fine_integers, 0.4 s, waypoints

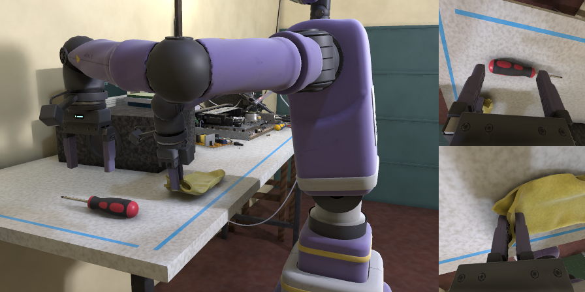R 334 106 33, 1 -20 -98, 2 -98 20, 8. L 388 311 123, 0 0 -100, 100 8 0, 64. Camera -61 814 298, 38 -90 -22, -92 -39 0
33447,10626,3326,29367,339,55,819,38827,31118,12301,-21267,-23065,22,6422

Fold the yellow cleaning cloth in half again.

33406,9887,5063,29925,378,17,780,38839,31119,12287,-21266,-23065,21,6422
